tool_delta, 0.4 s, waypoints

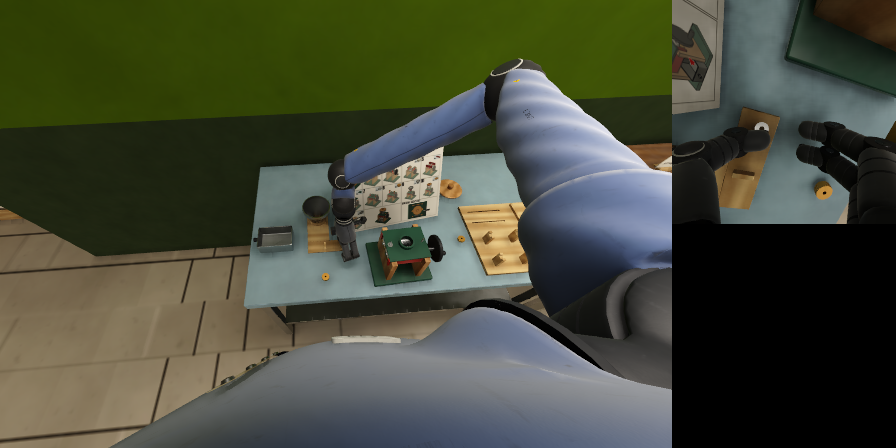R 34 878 445, 4 99 -13, 33 -14 -93, 30, tips 0 -27 158, 15 26 160, -15 26 160. Base. Camera 889, 0 84 54, 100 0 0

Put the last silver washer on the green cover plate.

R490498505500500500501t500500500i500500500m500500500 B500500500
